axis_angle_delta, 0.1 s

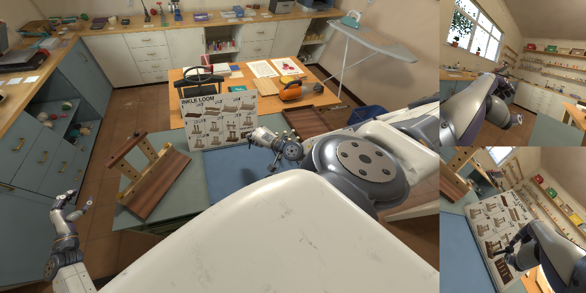R 356 -422 1036, 52 -12 -84, 84 26 48, 9, tips 16 30 124, 16 63 125, 7 44 66, -10 42 58, -21 41 53. L 580 290 1007, 68 -67 -31, -70 -46 -55, 46, tips 15 -16 124, 20 -77 125, 4 -77 125, -13 -78 121, -28 -80 109. Base. Camera 105 -44 1611, 45 -34 -82, -61 -79 0

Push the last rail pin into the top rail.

right position: 3.2 6.0 0.7; rotation: -0.50 -0.81 0.30 10.0; gripper: 0.0; thumb: 0.0 0.9 -0.2; index: 0.1 -0.9 -0.2; middle: 0.0 0.0 -0.1; ring: 0.0 0.0 -0.1; little: 0.0 0.0 -0.1
left position: 0.1 0.0 0.0; rotation: -0.19 0.86 -0.48 0.1; gripper: 4.6; thumb: 0.0 0.0 0.0; middle: 0.0 0.0 0.0; ring: 0.0 0.0 0.0; little: 0.0 0.0 0.1
base: 0.0 0.0 0.0
